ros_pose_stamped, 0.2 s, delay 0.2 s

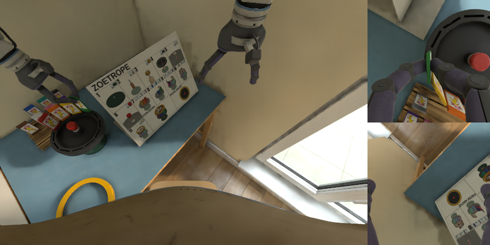R 392 -118 1043, 0 0 -100, 0 100 0, 126, tips 0 -74 146, 0 74 147. L 423 389 928, -2 -35 -94, -99 15 -3, 0, tips 0 8 146, 0 -7 146. Base. Camera 91 2 1328, 50 0 -86, 0 -100 0
right_pose: {position: {x: 0.3916, y: -0.1181, z: 1.0433}, orientation: {x: 0.000, y: -1.000, z: 0.001, w: 0.001}}
right_gripper: {position: 0.1261}
right_thumb: {thumb_x: 0.0000, thumb_y: -0.0744, thumb_z: 0.1461}
right_index: {index_x: 0.0000, index_y: 0.0737, index_z: 0.1467}
left_pose: {position: {x: 0.4229, y: 0.3892, z: 0.9275}, orientation: {x: 0.639, y: -0.748, z: 0.128, w: 0.124}}
left_gripper: {position: 0.0000}
left_thumb: {thumb_x: 0.0000, thumb_y: 0.0079, thumb_z: 0.1457}
left_index: {index_x: 0.0000, index_y: -0.0071, index_z: 0.1461}
base: {forward: 0.0000, left: 0.0000, turn_left: 0.000}

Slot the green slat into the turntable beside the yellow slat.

right_pose: {position: {x: 0.3916, y: -0.1180, z: 1.0433}, orientation: {x: 0.000, y: -1.000, z: 0.002, w: 0.001}}
right_index: {index_x: 0.0000, index_y: 0.0736, index_z: 0.1468}
left_pose: {position: {x: 0.4231, y: 0.3888, z: 0.9183}, orientation: {x: 0.637, y: -0.750, z: 0.128, w: 0.125}}
left_thumb: {thumb_x: 0.0000, thumb_y: -0.0026, thumb_z: 0.1409}
left_index: {index_x: 0.0000, index_y: 0.0104, index_z: 0.1374}
